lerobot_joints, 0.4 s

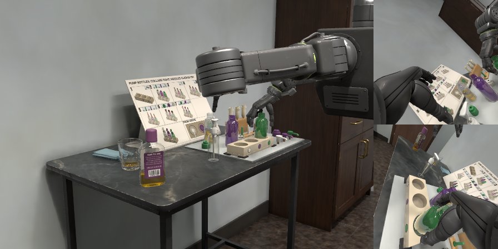R joints 70 60 -85 125 63 -49 20, 441 -128 97, 1 1 -100, 64 77 1, 68, tips 13 -1 105, 20 79 105, 5 80 106, -8 35 51, -18 33 46. L joints 78 76 -92 134 8 -17 74, 476 135 220, 47 -43 -77, -57 51 -64, 80, tips 13 7 104, 18 -86 105, 3 -85 106, -11 -86 103, -24 -86 87. Torso joints 652. Base. Camera -310 1153 397, 65 -73 -20, -75 -66 -1
{"right_j1.pos": 70.2, "right_j2.pos": 60.4, "right_j3.pos": -85.5, "right_j4.pos": 125.1, "right_j5.pos": 62.8, "right_j6.pos": -48.9, "right_j7.pos": 19.8, "right_grip.pos": 84, "right_thumb_x.pos": 12.6, "right_thumb_y.pos": -1.0, "right_thumb_z.pos": 104.6, "right_index_x.pos": 20.0, "right_index_y.pos": 78.9, "right_index_z.pos": 105.5, "right_middle_x.pos": 5.3, "right_middle_y.pos": 79.5, "right_middle_z.pos": 105.6, "right_ring_x.pos": -8.0, "right_ring_y.pos": 35.1, "right_ring_z.pos": 51.1, "right_little_x.pos": -18.3, "right_little_y.pos": 33.3, "right_little_z.pos": 46.0, "left_j1.pos": 77.9, "left_j2.pos": 76.1, "left_j3.pos": -91.9, "left_j4.pos": 134.1, "left_j5.pos": 7.6, "left_j6.pos": -17.4, "left_j7.pos": 73.9, "left_grip.pos": 99, "left_thumb_x.pos": 12.7, "left_thumb_y.pos": 6.9, "left_thumb_z.pos": 104.4, "left_index_x.pos": 18.2, "left_index_y.pos": -86.0, "left_index_z.pos": 105.3, "left_middle_x.pos": 3.5, "left_middle_y.pos": -85.3, "left_middle_z.pos": 105.7, "left_ring_x.pos": -10.9, "left_ring_y.pos": -85.5, "left_ring_z.pos": 102.5, "left_little_x.pos": -23.5, "left_little_y.pos": -85.6, "left_little_z.pos": 87.0, "t1.pos": 652.2, "forward.pos": 0.0, "left.pos": 0.0, "turn_left.pos": 0.0}

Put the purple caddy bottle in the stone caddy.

{"right_j1.pos": 71.7, "right_j2.pos": 60.8, "right_j3.pos": -84.6, "right_j4.pos": 126.0, "right_j5.pos": 64.6, "right_j6.pos": -50.4, "right_j7.pos": 19.8, "right_grip.pos": 85, "right_thumb_x.pos": 12.6, "right_thumb_y.pos": -1.6, "right_thumb_z.pos": 104.6, "right_index_x.pos": 20.0, "right_index_y.pos": 79.5, "right_index_z.pos": 105.4, "right_middle_x.pos": 5.2, "right_middle_y.pos": 80.2, "right_middle_z.pos": 105.5, "right_ring_x.pos": -8.0, "right_ring_y.pos": 34.1, "right_ring_z.pos": 55.1, "right_little_x.pos": -17.3, "right_little_y.pos": 32.2, "right_little_z.pos": 47.9, "left_j1.pos": 77.6, "left_j2.pos": 76.1, "left_j3.pos": -91.7, "left_j4.pos": 134.1, "left_j5.pos": 7.2, "left_j6.pos": -17.3, "left_j7.pos": 74.2, "left_grip.pos": 99, "left_thumb_x.pos": 13.3, "left_thumb_y.pos": 7.2, "left_thumb_z.pos": 104.6, "left_index_x.pos": 18.1, "left_index_y.pos": -86.0, "left_index_z.pos": 105.4, "left_middle_x.pos": 3.5, "left_middle_y.pos": -85.5, "left_middle_z.pos": 105.7, "left_ring_x.pos": -10.9, "left_ring_y.pos": -85.7, "left_ring_z.pos": 102.5, "left_little_x.pos": -23.4, "left_little_y.pos": -85.7, "left_little_z.pos": 87.4, "t1.pos": 652.3, "forward.pos": -0.1, "left.pos": -0.2, "turn_left.pos": 0.0}
